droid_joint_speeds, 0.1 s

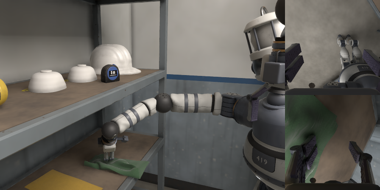R joints 111 35 64 53 -112 -92 29, 517 -484 793, -10 -67 -73, -11 -72 68, 72. L joints 170 38 66 85 -44 -112 46, 339 221 1134, 0 0 -100, 0 -100 0, 120. Torso joints 404. Camera 749 501 1309, -38 -90 -23, -92 39 0

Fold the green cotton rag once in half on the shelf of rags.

[-0.03, 0.25, 0.20, 0.58, -0.18, -0.23, 0.29, 0.40, -0.03, 0.00, -0.01, 0.01, -0.01, 0.02, 0.00, 0.00, 0.006]
